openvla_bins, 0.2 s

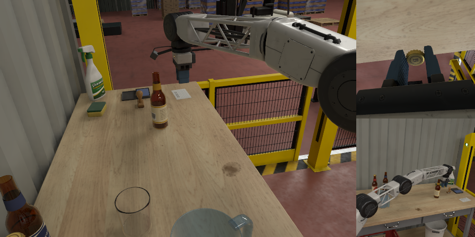R 17 -153 982, 5 88 47, -20 -46 87, 29. Camera 524, -5 -88 -47

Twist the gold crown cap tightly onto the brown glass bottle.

120 110 116 128 128 128 0
